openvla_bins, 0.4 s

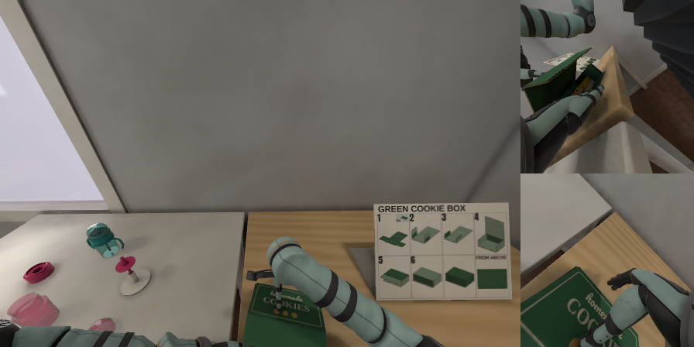R 55 333 496, -2 98 21, 15 -20 97, 81, tips 12 -10 103, 18 89 104, 3 90 105. L -55 497 456, 25 80 54, -92 37 -13, 26, tips 47 -87 63, 23 -121 81, 4 -131 83. Base. Camera 1382, -2 -87 -49

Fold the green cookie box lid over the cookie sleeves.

128 132 128 128 128 128 255 129 128 127 128 128 128 128 128 128 128 128 128 128 128 128 34 128 128 128 128 128 128 128 131 131 128 128 128
